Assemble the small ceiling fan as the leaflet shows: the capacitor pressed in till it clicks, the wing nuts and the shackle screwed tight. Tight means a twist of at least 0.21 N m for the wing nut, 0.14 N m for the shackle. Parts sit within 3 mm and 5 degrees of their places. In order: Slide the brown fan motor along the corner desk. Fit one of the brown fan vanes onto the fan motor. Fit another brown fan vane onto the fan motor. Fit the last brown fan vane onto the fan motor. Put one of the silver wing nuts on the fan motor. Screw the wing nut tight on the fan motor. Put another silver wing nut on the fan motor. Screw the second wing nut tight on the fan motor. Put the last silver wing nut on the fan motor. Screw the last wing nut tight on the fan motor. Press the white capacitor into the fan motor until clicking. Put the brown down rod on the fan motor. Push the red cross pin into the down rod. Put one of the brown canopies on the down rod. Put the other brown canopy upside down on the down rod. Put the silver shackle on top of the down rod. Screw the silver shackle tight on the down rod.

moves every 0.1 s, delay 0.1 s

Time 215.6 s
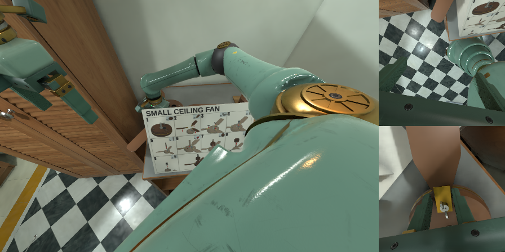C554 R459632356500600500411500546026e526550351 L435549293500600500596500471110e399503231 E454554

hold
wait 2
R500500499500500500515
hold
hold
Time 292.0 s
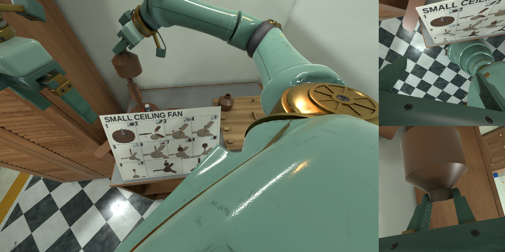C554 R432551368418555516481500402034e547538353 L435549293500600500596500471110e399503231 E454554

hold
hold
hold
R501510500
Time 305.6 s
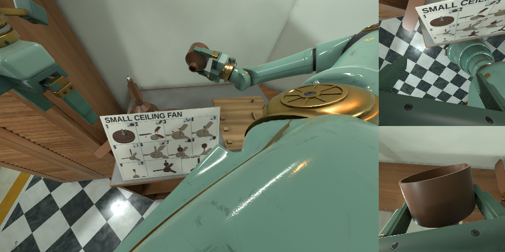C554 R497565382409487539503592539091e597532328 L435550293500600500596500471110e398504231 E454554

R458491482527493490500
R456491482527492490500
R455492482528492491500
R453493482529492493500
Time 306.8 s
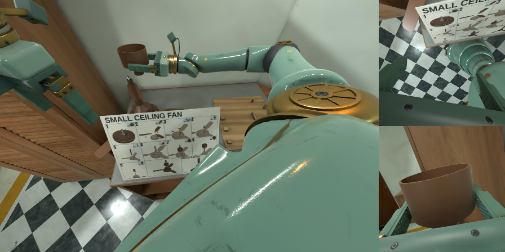C554 R439559365401488489489507599091e558549350 L435550293500600500596500471110e399504231 E454554

R474503504506495500500
R487501502503497500500
hold
hold
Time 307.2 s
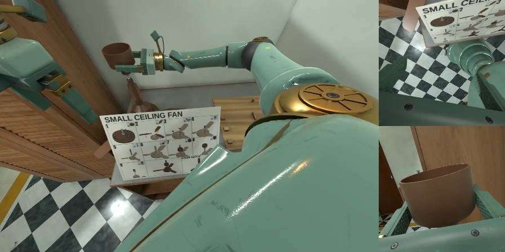C554 R430560367402489482482500598091e549548352 L435549293500600500596500471110e399503231 E454554

hold
R500504500
R501509501
R501512500
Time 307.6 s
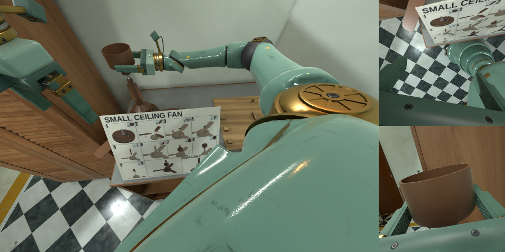C554 R430561367402489482482501598091e549549352 L435550293500600500596500471110e399503231 E454554

R501513500
R501514500
R500515499
R500517498
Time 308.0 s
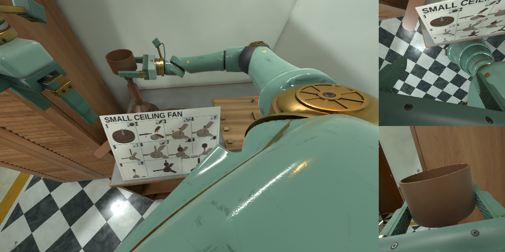C554 R430567367402489482482501598091e548552352 L435549293500600500596500471110e399503231 E454554

R500520498
R500524497
R500528498500501500500
R500528498
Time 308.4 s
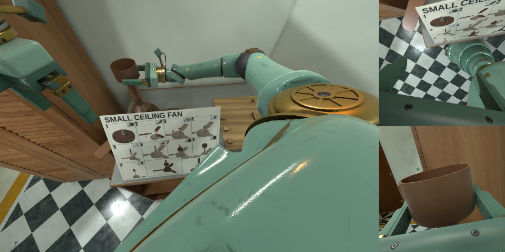C554 R430577366402489482482501598091e546557350 L435549293500600500596500471110e399503231 E454554

R501527499
R501525499
R500524499
R499522500
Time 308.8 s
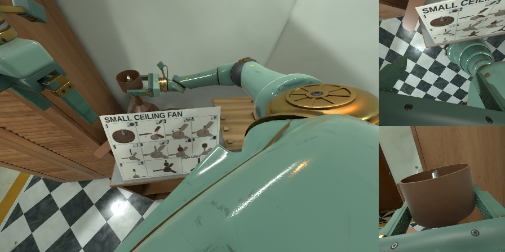C554 R430588366402489483483501598091e543563349 L435549293500600500596500471110e399503231 E454554

R499520501
R499512501
hold
hold
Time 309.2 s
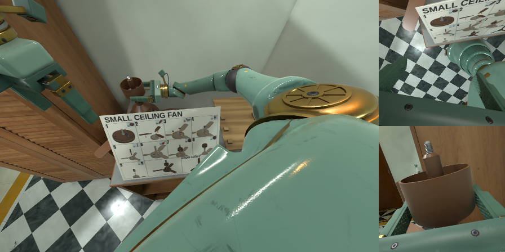C554 R430596366402489483483501598091e540566348 L435550293500600500596500471110e399503231 E454554

hold
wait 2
R500502499
R500504499
R500505499
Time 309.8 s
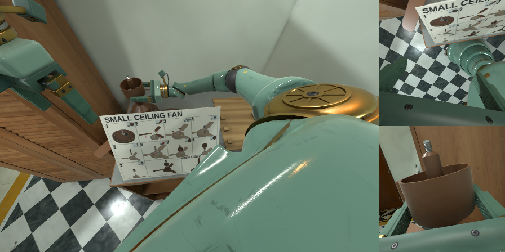C554 R429596366402489483483501598091e540567347 L435549293500600500596500471110e399503231 E454554

R500505500
R500505500
R500504500
R500502499
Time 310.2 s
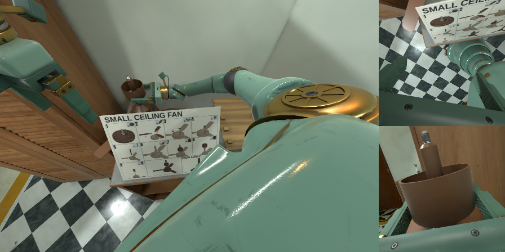C554 R429598366402489483483501598091e539568347 L435550293500600500596500471110e399503231 E454554

hold
hold
hold
R501500500500500500520
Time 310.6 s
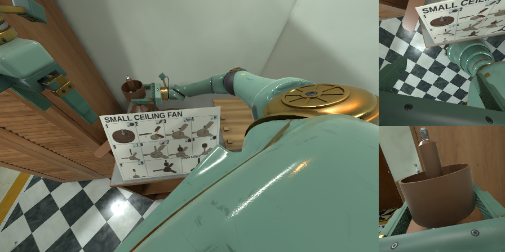C554 R429599366402489483483501598091e539568347 L435549293500600500596500471110e399503231 E454554

hold
hold
hold
R502494500
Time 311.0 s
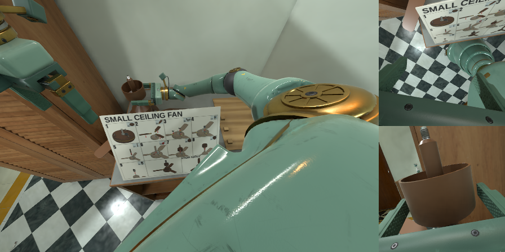C554 R430599366402489483483501598110e539568347 L435550293500600500596500471110e399503231 E454554

R506484501
R513476502
R522473504
R529473506
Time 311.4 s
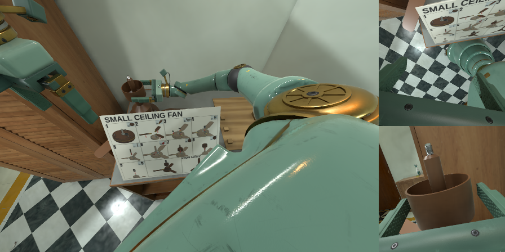C554 R433592367402489483483501599110e547563349 L435550293500600500596500471110e399503231 E454554

R535474507499500500500
R539478509496504499491
R544483511490509496500
R548487514485514495481
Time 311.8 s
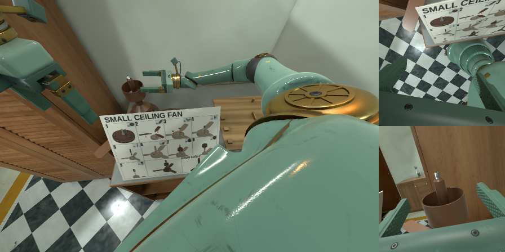C554 R449582371401491488488505599101e564554347 L435550293500600500596500471110e399503231 E454554

R551488516482518496500
R552489517481519497490
R552489517480519498500
R551489516480520499489
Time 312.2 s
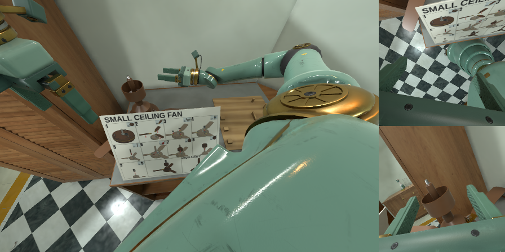C554 R470577378401498516515532594080e584544339 L435549293500600500596500471110e399503231 E454554

R550488516480521501500
R550488516480521503489
R551489516480521504500e527477472
R550492516481522505490
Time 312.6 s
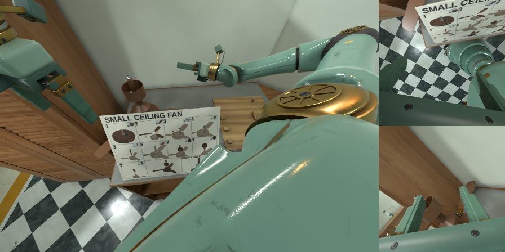C554 R492573386411506545540558571058e597532328 L435550293500600500596500471110e399503231 E454554

R548494515481522507500
R543500513482521508500
R537504511483521508500
R532510511483520509500
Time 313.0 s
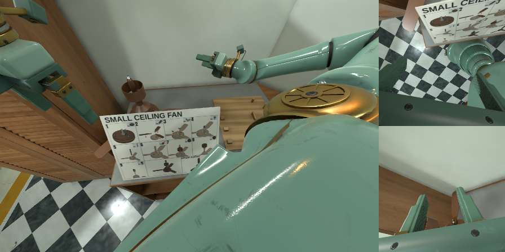C554 R512571392428514568550578538048e603526319 L435550293500600500596500471110e399503231 E454554

R528513511483520510500
R526515510484520510500
R525515508485521511500
R526513508486522512500
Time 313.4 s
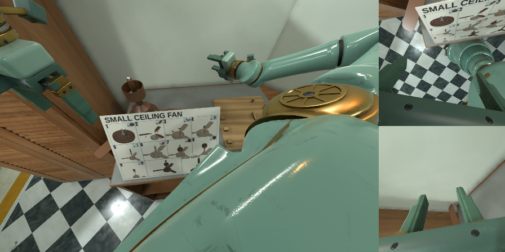C554 R524577396448523582544590502048e603524318 L435550293500600500596500471110e399503231 E454554

R526512508487522512500
R526512508488522513500
R527513507488522514500
R527513507489522515500
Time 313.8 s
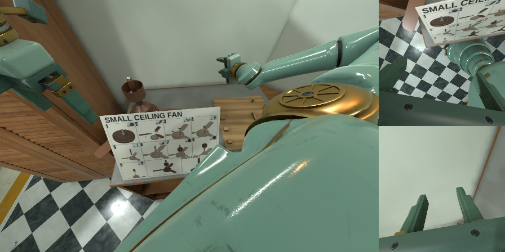C554 R535583400470532590522594474048e603525319 L435550293500600500596500471110e399503231 E454554

R526513506490523515500e500508502
R526513505491524515500
R526513505492524516500
R527514505493524516500
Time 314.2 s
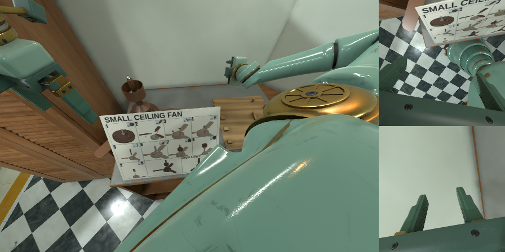C554 R547588403493542591489590458048e603527320 L435550293500600500596500471110e399503231 E454554

R527513506494525516500
R526512505495525516500
R526512502495525515500
R526511497495525515500
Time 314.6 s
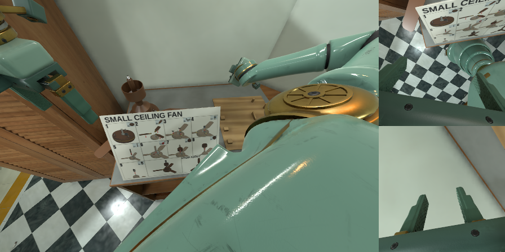C554 R558594405514550585453579461048e601529322 L435550293500600500596500471110e399503231 E454554

R526509492495525514500
R526507486494524514500e504501495
R525508480493524514500e506500492
R524508477493524513500e505498492
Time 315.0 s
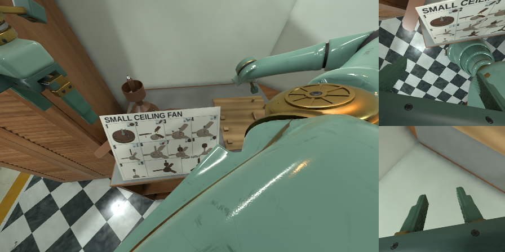C554 R569599401530562572425563477048e603530320 L435550293500600500596500471110e399503231 E454554

R523509477494524513500e505497492
R523509477494524513500e506497491
R525509477495525513500
R525509477495526514500
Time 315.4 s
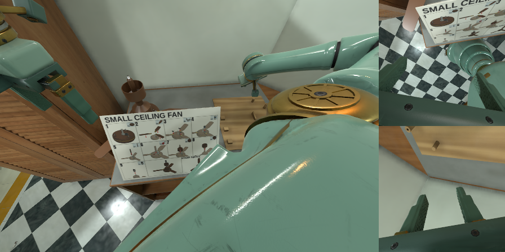C554 R580603391539575553411545502048e605529316 L435550293500600500596500471110e399503231 E454554

R524508476496526514500
R522507477496526513500
R523507478497526513500
R523507479497526513500e507498485
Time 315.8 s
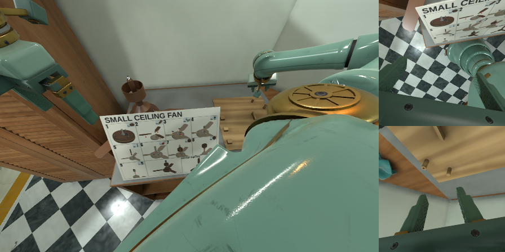C554 R590607381540586533411528535048e608526311 L435550293500600500596500471110e399504231 E454554

R522507480497527513500e507499485
R521507479498527513500e505497487
R521506479499527512500e506497485
R521506478499527512500
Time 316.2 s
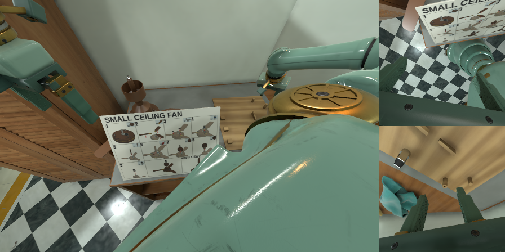C554 R599609372532593516427513568048e611524305 L435550293500600500596500471110e399503231 E454554

R520506477499528512500
R520506477499528512500
R520506479499528512500
R520507480499527512500e505503484
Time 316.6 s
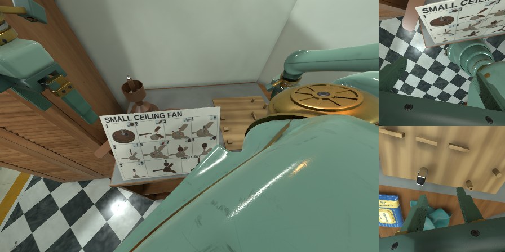C554 R608612363519598504460504591048e613523298 L435550293500600500596500471110e399503231 E454554

R519508481500527512500e506507482
R516513484500523510500
R513521487500517508500
R508526491500511505500
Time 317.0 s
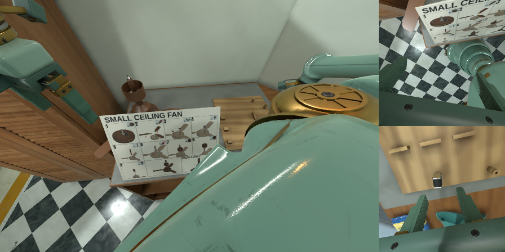C554 R615617355503600500495500600048e615527293 L435550293500600500596500471110e399503231 E454554

R503526496
R500518499500501500500
R499508500
hold
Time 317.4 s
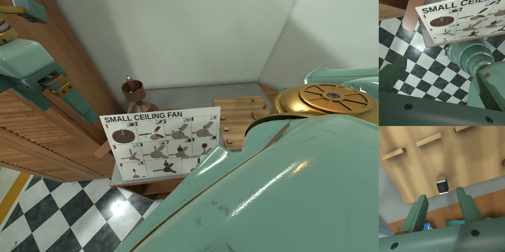C554 R616627354500600499502501600048e615530294 L435550293500600500596500471110e399503231 E454554

hold
R500507499
R500516498
R499519499500499500500
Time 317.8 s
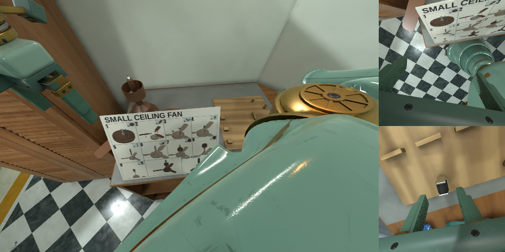C554 R616629354500600500502500600048e615532296 L435550293500600500596500471110e399503231 E454554

R497518500
R499514500
R500511500e500510501
R500509500e500509500
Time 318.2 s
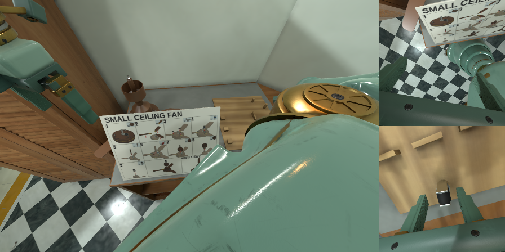C554 R616636353500600499501501600048e614536298 L435550293500600500596500471110e399503231 E454554

R500507500e499503502
hold
hold
hold
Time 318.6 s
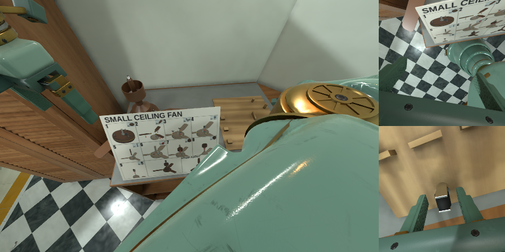C554 R616639353500600499501501600048e614537299 L435550293500600500596500471110e399503231 E454554

R501500499500500500460
R500498500500500500460
R500489500500500500470
R500477500 L499500500500501500494
